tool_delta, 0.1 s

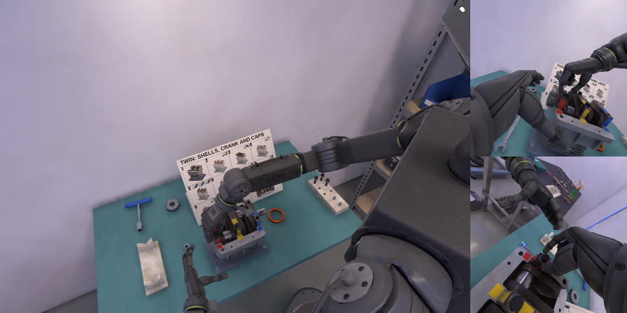R -93 752 389, 0 100 0, -85 0 -53, 8, tips 7 26 104, 19 55 105, 5 38 58, -8 35 52, -18 34 47. L -107 749 302, 51 36 78, 78 19 -59, 81, tips 12 25 95, 18 -104 95, 3 -104 96, -10 -104 93, -24 -101 75. Base. Camera 976, -3 72 70, 100 4 0

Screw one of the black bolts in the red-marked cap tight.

R500500500500500500492t495506499i505494499m500500499r500500499l500500500 Lt501501499i500500500m500499500l500500501
